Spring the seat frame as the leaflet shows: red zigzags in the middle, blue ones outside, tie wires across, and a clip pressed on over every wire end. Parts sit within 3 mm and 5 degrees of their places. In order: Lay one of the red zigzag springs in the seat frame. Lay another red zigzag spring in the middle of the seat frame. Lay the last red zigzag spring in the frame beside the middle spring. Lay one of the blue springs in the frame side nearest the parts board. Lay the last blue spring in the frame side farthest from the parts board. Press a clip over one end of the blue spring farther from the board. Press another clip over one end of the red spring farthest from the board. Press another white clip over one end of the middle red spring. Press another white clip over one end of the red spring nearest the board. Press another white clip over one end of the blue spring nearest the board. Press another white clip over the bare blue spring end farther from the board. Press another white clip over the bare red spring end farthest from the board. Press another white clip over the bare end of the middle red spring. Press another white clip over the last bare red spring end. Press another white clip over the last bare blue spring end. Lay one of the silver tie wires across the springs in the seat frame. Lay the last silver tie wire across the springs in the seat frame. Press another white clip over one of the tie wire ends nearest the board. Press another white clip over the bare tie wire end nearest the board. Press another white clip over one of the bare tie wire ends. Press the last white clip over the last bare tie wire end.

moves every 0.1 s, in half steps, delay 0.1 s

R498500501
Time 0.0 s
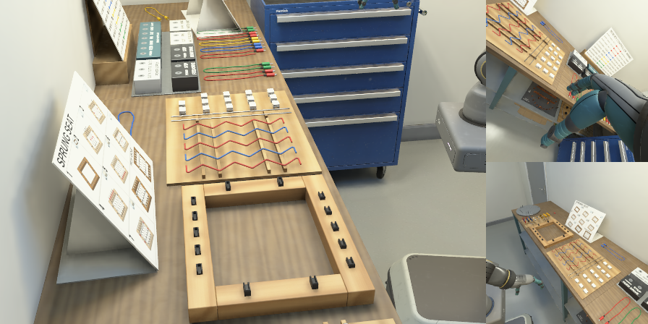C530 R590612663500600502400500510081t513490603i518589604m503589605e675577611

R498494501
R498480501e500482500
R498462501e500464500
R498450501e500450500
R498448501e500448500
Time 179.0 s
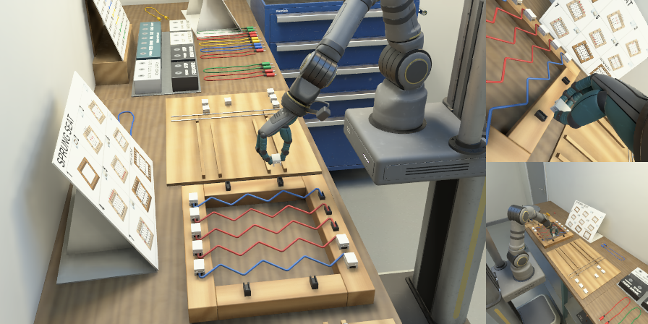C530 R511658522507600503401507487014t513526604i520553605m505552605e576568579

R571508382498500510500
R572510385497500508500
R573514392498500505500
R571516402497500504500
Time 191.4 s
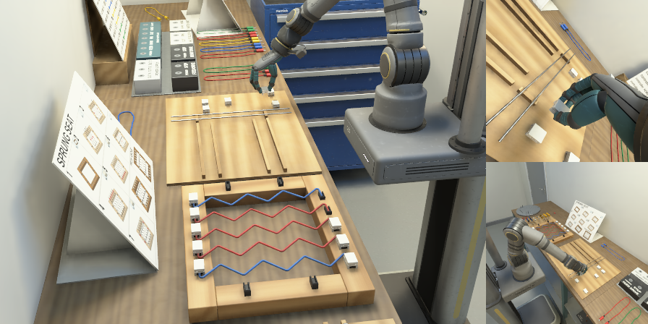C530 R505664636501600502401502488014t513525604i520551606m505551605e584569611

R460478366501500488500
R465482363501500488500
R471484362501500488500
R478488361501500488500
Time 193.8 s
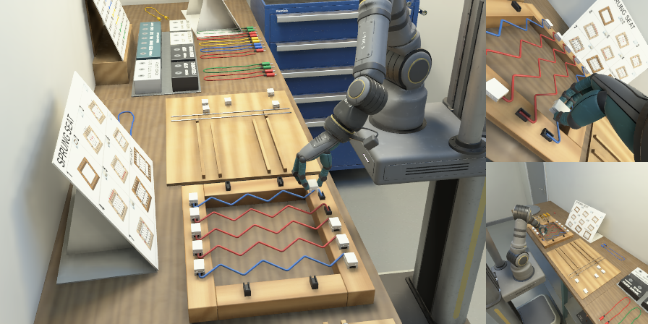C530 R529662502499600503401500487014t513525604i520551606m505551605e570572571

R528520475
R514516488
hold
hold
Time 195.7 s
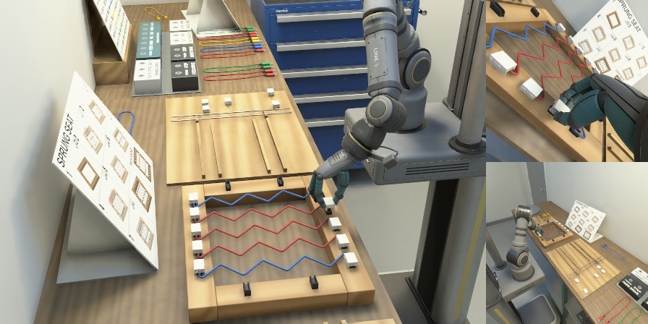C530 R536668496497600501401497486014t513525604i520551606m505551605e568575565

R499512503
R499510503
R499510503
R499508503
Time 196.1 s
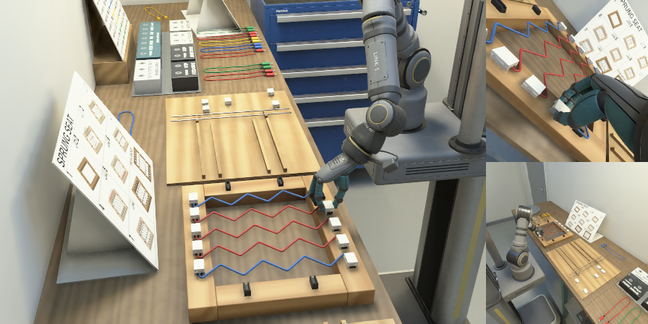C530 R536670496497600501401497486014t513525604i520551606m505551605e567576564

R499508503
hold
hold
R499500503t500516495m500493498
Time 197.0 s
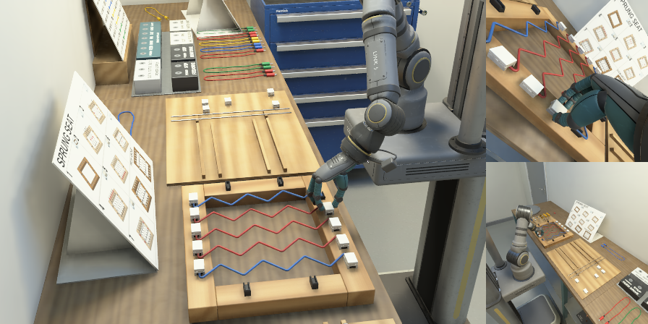C530 R535669497497600501401497486018t514521605i520552606m505551605e568575565

R429478582501500497500t499497500i500506500m500506501
R423480597502502495500t500495500i500508500m500508500
R422482608500502491500t500496500
R423484615502502490500
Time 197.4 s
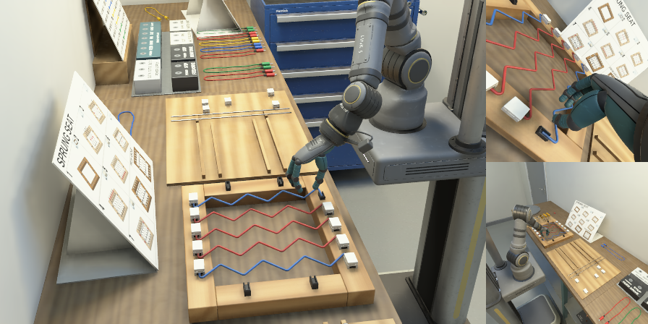C530 R524665510498600501401498486025t513520604i520557606m505557605e571571574

R426488620501500488500
R429490623503500487500
R435492624503500487500
R437494625503500487500
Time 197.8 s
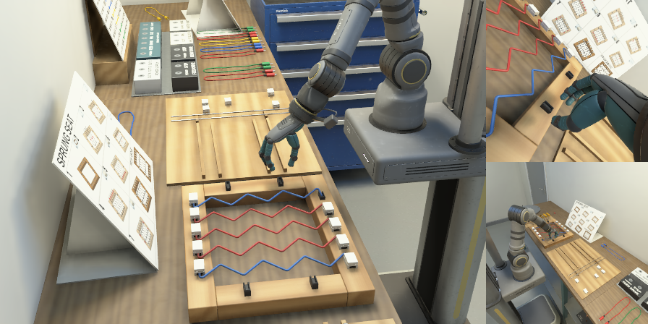C530 R511663530505600502401505486031t513518604i520561606m505561605e576567582

R446496628501500488500
R451494630502500490500
R457494633503500492500
R464496634503500492500e499500538
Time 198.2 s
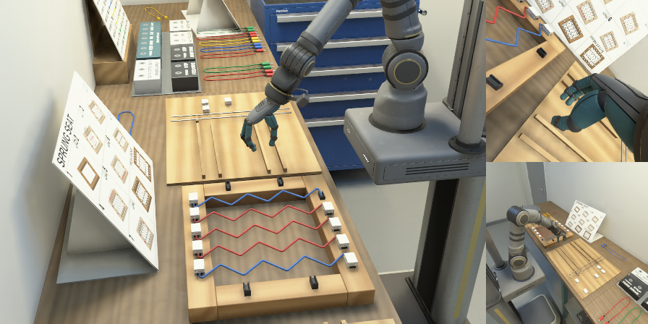C530 R502662551512599503402512487031t513518604i520562606m505561605e577567587

R470498636
R475498638
R481500637
R488500638501500502500
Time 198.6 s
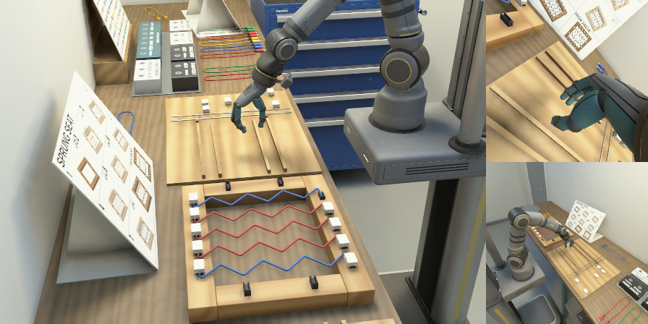C530 R496662575515599503402516487031t513518604i520562606m505561605e577567594

R495500637500500504500
R500502639499500507500
R506504638500500509500
R511504638501500511500
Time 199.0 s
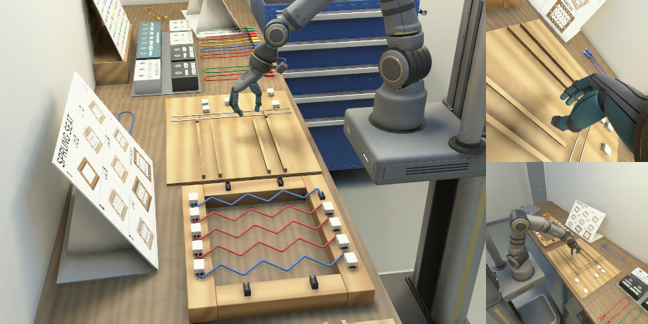C530 R494662598513599503402514487031t513518604i520562606m505561605e578567601

R517506637501500511500e526514570
R522506637501500511500
R529510638499500512500
R532512636499500512500
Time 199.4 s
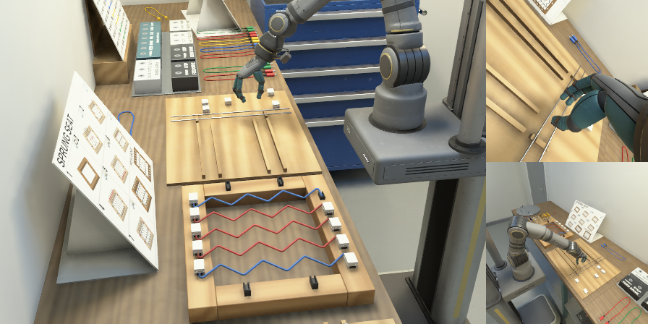C530 R497663622507600502401507487031t513518604i520562606m505561605e582570612

R538514633500500509500
R542516629501502506500
R543520617500502504500
R543524604
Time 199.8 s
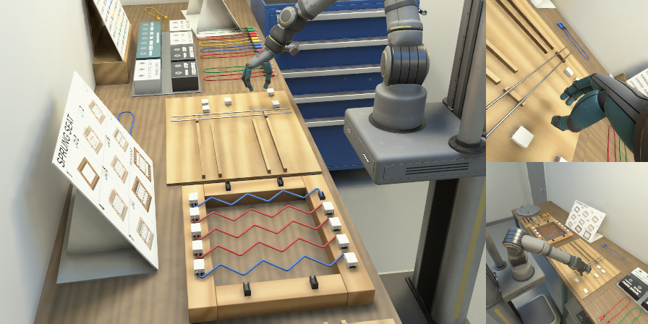C530 R503665645501600502401501487031t513518604i520562606m505561605e589575626

R539526583
R534528563
R522526540
R513522522
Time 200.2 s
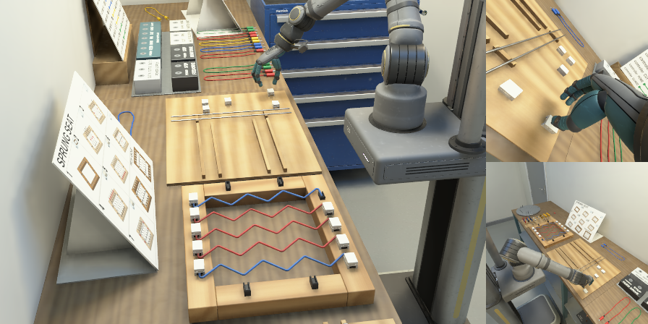C530 R510669661500600501401500488031t513518604i520562606m505561605e593581634

R504514509
hold
hold
hold
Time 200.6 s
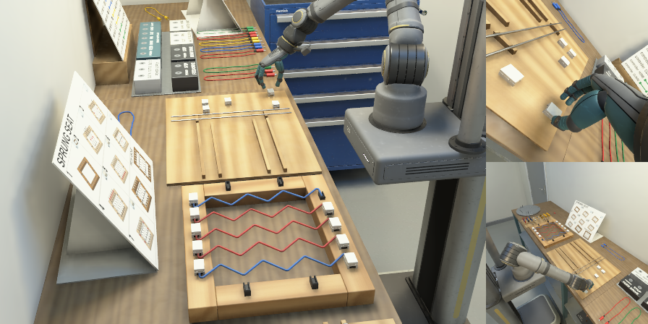C530 R512672664500600502401500488031t513518604i520562606m505561605e594583636

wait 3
R499500498
hold
hold
R499500498
hold
hold
R500504500
R500508500500498500500
R500516500
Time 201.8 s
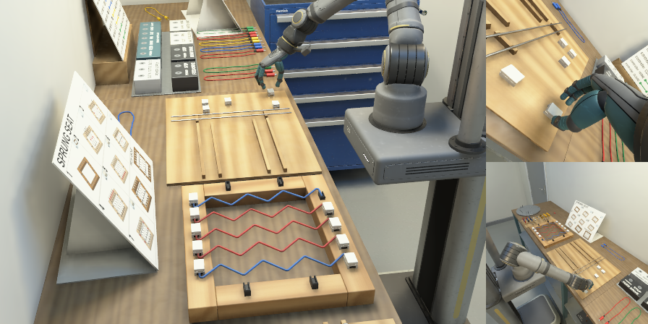C530 R512673664500600502401500488031t513518604i520562606m505561605e594583636

R499520498501498502500
R499522498
R500520500
R498514501
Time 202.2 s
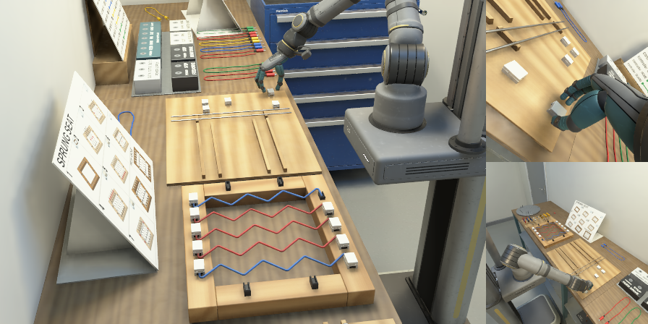C530 R512676664499600502401499487031t513518604i520562606m505561605e594585638

R497510499
hold
hold
hold
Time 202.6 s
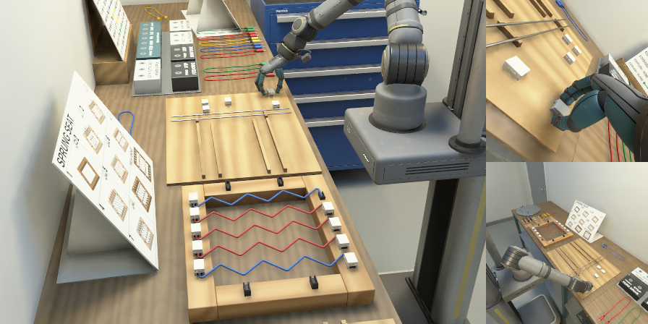C530 R512678664499600502401499487031t513518604i520562606m505561605e594586639

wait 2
Rt500505500i500493499m500495500
hold
Ri500494500
Rt500504500i500496500m500495500
Rt500503500i500496500m500495500
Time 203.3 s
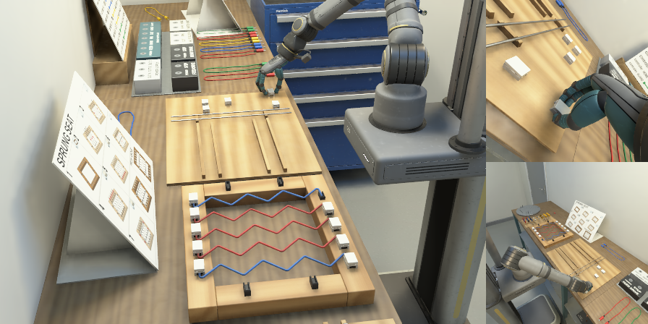C530 R512678664499600502401499487021t513522604i520555605m505556605e594586639

Rt500503500i500495500m500495500
Rt500499500i500495500m500495500
Rt500504499i499499499m500499499
Rt501512497i499496498m500496498
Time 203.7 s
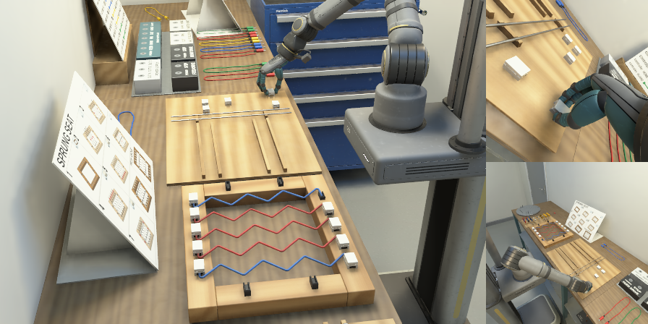C530 R512678664499600502401499487016t513523605i520552606m505552606e594586639

Rt502520493i499494497m500494496
Rm500493497
Rt501518494i499491497m500492496
R500496500i498490497m499491496
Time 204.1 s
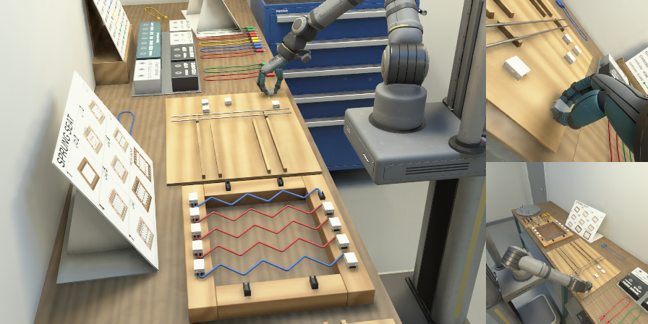C530 R512678664499600502401499487014t513526604i520552605m505552605e594586639

R500490500t501516495
R496478497i498491497
R494464492
R484454477
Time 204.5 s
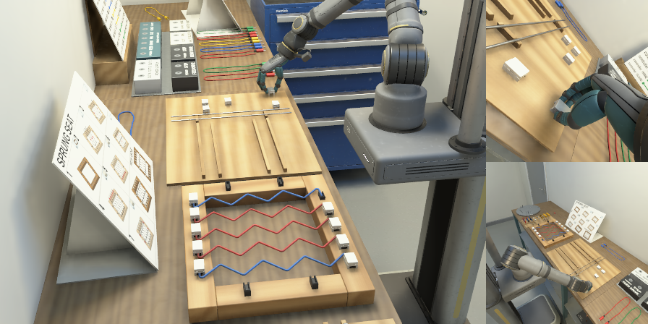C530 R512676664499600502401499487014t513525604i520552605m505552605e594585638

R473448455
R461450430
R450454409501500497500
R447462390499500494500
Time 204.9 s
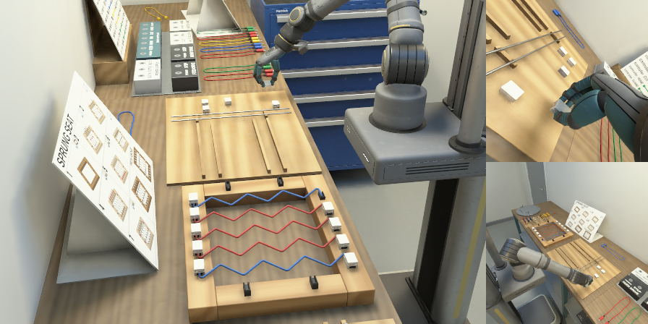C530 R508668657499600502401499487014t513525604i520552605m505552605e593580632

R448468378500500491500
R453474371500500491500
R459478369502500490500
R468482364501498488500
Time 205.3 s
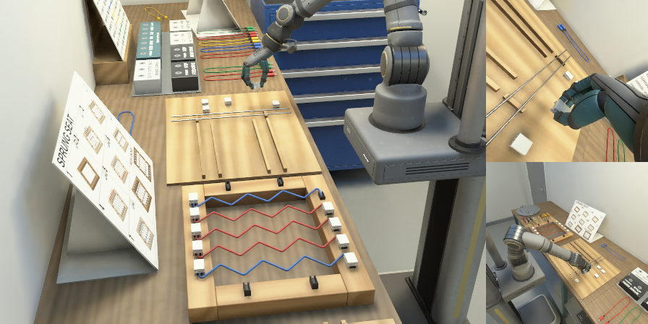C530 R499662637503600503401504487014t513525604i520552605m505552605e585572620

R473486361500498487500
R480488362500500487500
R486490361501500488500
R493492360502500490500
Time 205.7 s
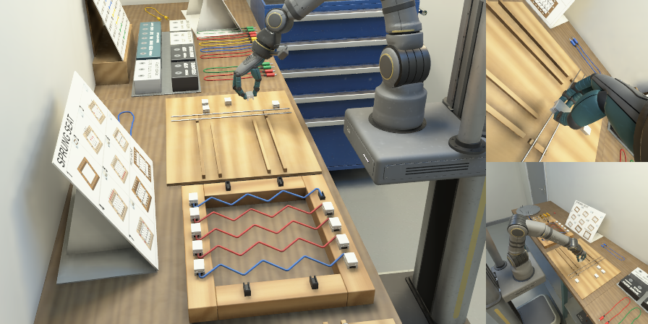C530 R494659613511599503402511487014t513525604i520552605m505552605e580568607

R498492362501500493500
R504494361
R512496364
R520498365499500503500
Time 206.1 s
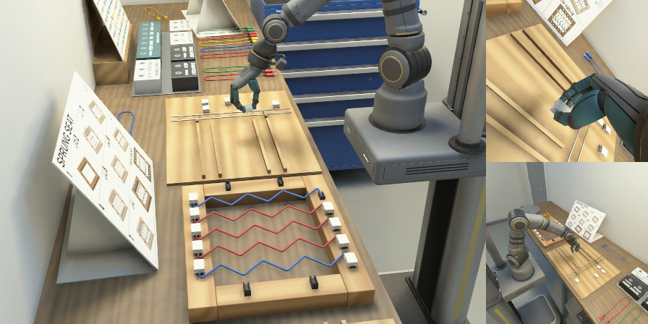C530 R494658589516599505402516487014t513525604i520552605m505552605e579567597

R527498366498500505500
R534500367497500508500
R542502369497500508500
R547504371496500511500
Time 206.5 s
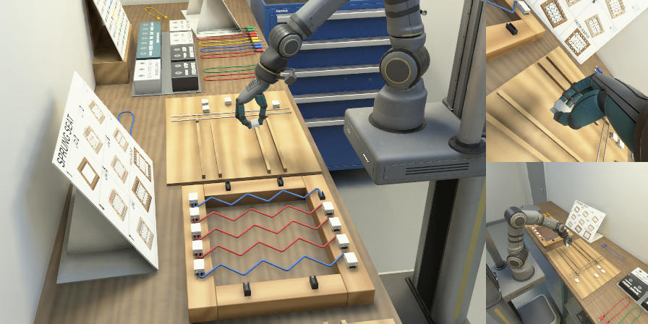C530 R499658566513599504402514487014t513525604i520552605m505552605e581566590

R555506374497500513500
R563508375497500513500
R568508377497500513500
R572508381497500513500
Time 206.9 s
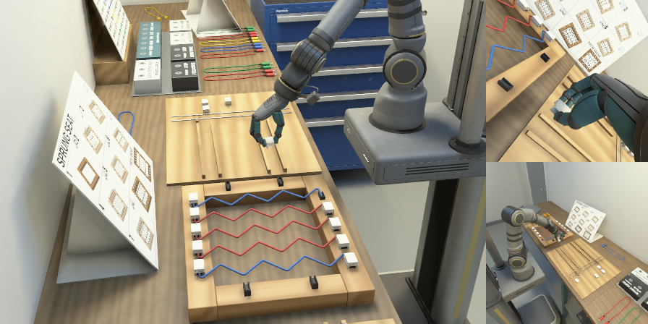C530 R508659544507600504401507486014t513525604i520552605m505552605e583566586

R577510385496500511500
R579514393497502508500e458512479
R578516405e451516473
R570518420497500504500t502518494m500492497e452518471
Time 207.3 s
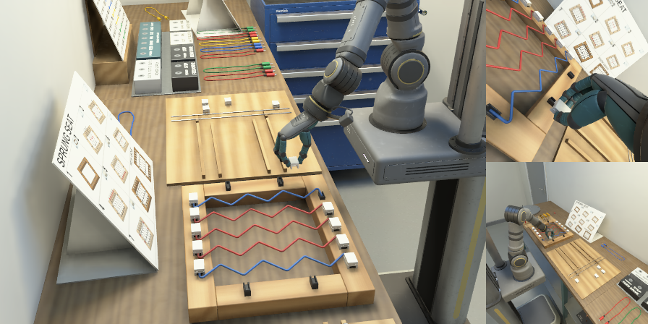C530 R521661523500600503401500486014t513525604i520552605m505552605e579567582

R561520438
R544522458
R528520475
R513514487
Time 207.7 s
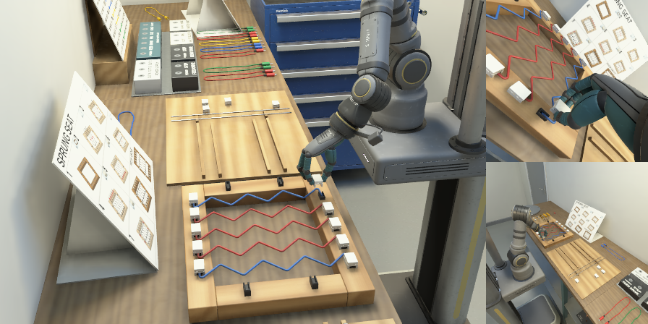C530 R532664511498600502401498486014t513525604i520552605m505552605e571570577

hold
hold
hold
hold
hold
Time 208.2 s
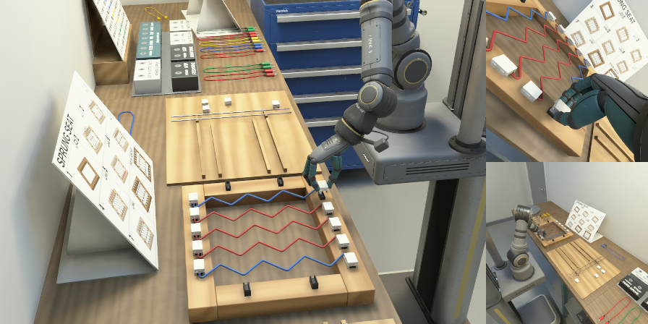C530 R534666509498600502401499486014t513525604i520552605m505552605e569571575

hold
R499500503
R498500505
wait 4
R500500500500502500500
R500506500
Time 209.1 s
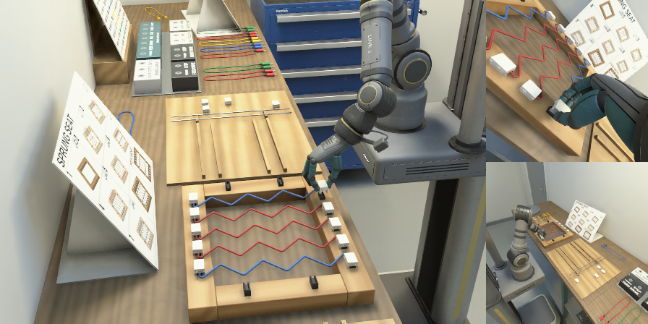C530 R534666510498600502401499486014t513525604i520552605m505552605e569571576

R500510500501502502500
R500514500501502502500
R498512501
R498512501
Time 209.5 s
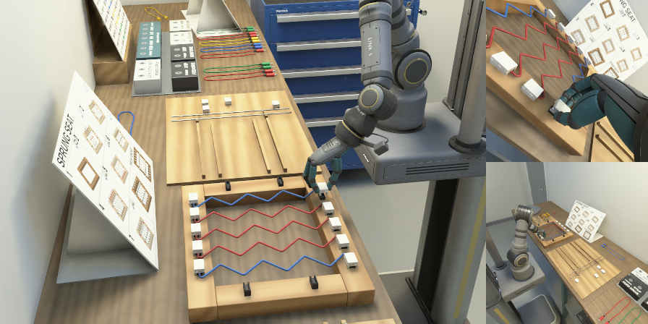C530 R534668509498600502401498487014t513525604i520552605m505552605e568572574

R499512503
R499512503
R499510503
R499510503
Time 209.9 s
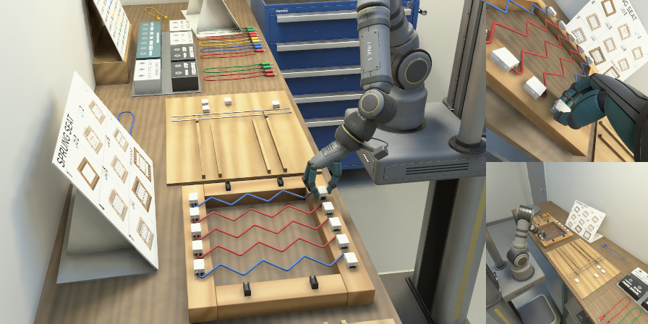C530 R534670509497600503401498488014t513525604i520552605m505552605e567573573

R501508502
R501508502
hold
hold
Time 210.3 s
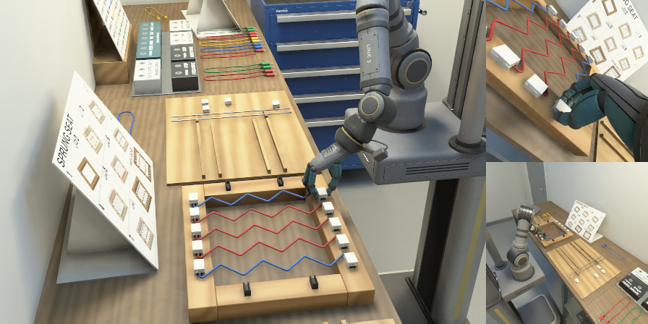C530 R534671510497600502401497488014t513526604i520552605m505552605e566573573

hold
R500498500t501509498i499495499m500496499
R498490501t500499500i500499500m500499500
R490482507i500501500m500501500
R479472517t500499500i500502500m500502500
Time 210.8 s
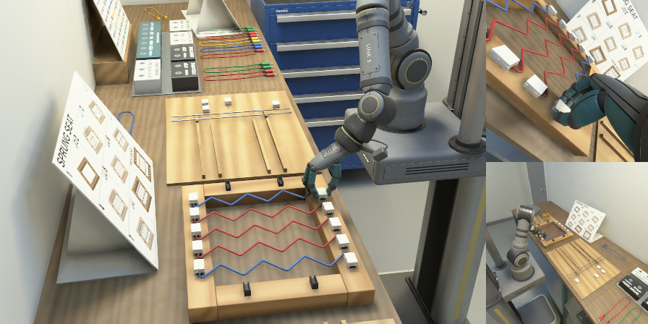C530 R534671510497600503401498488016t513524604i520553605m505553606e566573573

R462468537499506498500t500499500i500503500m500503500
R445470555497514499500t500500499i500504500m500503500
R429474573496524497500t500496500i500506500m500507500
R420476587496530497500i500506500
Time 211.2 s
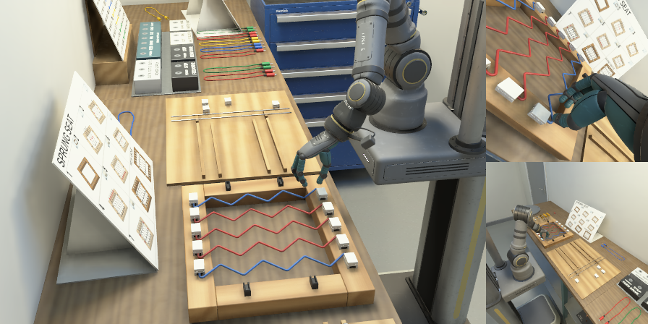C530 R527666516498600502400498492021t513522604i520556605m505555605e570570577

R417480598496536496500
R419484601494542496500
R423490601494544496500
R429492598494546496500
